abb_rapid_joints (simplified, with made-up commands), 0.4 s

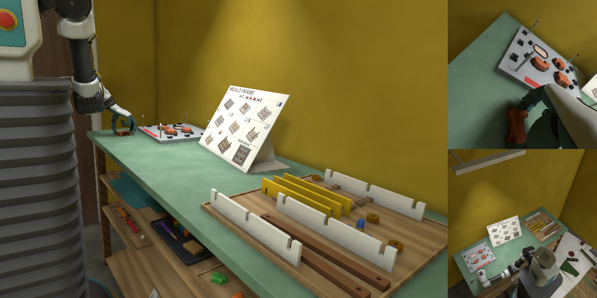R joints 20 6 70 -31 -91 91, 460 -389 801, 0 0 -100, -6 -100 0, 58, tips 15 8 124, 24 77 125, 6 85 126, -10 40 66, -22 39 60. Torso joints 395. Base. Camera -997 -132 1126, 84 -47 -27, -48 -88 5
MoveAbsJ [20.1,6.5,70.4,-30.9,-90.9,91.2], v10, fine, tool0;
g_MoveTo 57.9;
Set_thumb [15.2,7.9,124.5];
Set_index [23.7,76.8,125.5];
Set_middle [6.4,84.8,125.6];
Set_ring [-10.2,39.8,66.1];
Set_little [-21.6,38.6,59.8];
Set_torso [395.2];
Set_base [0.0,0.0,0.0];

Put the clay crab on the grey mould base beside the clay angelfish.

MoveAbsJ [20.4,6.8,74.0,-30.7,-94.1,89.2], v40, fine, tool0;
g_MoveTo 38.8;
Set_thumb [16.0,26.3,122.9];
Set_index [22.8,68.1,124.1];
Set_middle [6.4,75.9,124.1];
Set_ring [-10.2,40.3,63.6];
Set_little [-20.6,39.6,57.8];
Set_base [0.1,0.1,0.0];
